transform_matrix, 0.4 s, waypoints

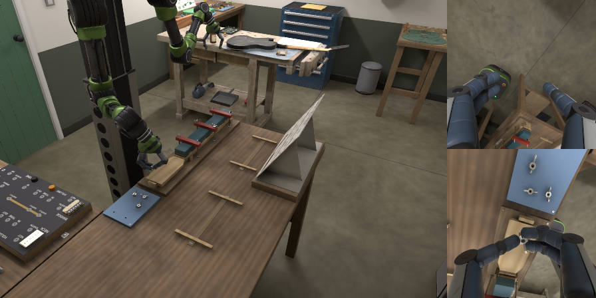R 403 -330 980, 0 0 -100, -92 -40 0, 4, tips 0 -11 129, 12 8 130, -12 12 131. L 78 700 1147, 0 0 -100, 87 50 0, 71, tips 0 45 145, 12 -43 146, -12 -44 146. Base. Camera 1129 -1088 1787, -39 72 -57, 88 48 2
right matrix: 0.397 -0.918 -0.003 0.403 -0.918 -0.397 -0.002 -0.330 0.001 0.004 -1.000 0.980; gripper: 0.004; thumb: 0.000 -0.011 0.129; index: 0.012 0.008 0.130; middle: -0.012 0.012 0.131
left matrix: -0.498 0.867 -0.003 0.078 0.867 0.498 0.003 0.700 0.004 -0.001 -1.000 1.147; gripper: 0.071; thumb: 0.000 0.045 0.145; index: 0.012 -0.043 0.146; middle: -0.012 -0.044 0.146
base: 0.000 0.000 0.000

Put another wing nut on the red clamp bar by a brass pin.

right matrix: 0.676 -0.737 -0.002 0.404 -0.737 -0.676 0.000 -0.276 -0.002 0.001 -1.000 0.991; gripper: 0.000; thumb: 0.000 -0.008 0.127; index: 0.012 0.007 0.129; middle: -0.012 0.006 0.127
left matrix: -0.498 0.867 -0.003 0.078 0.867 0.498 0.002 0.700 0.003 -0.001 -1.000 1.147; thumb: 0.000 0.046 0.145; middle: -0.012 -0.043 0.146
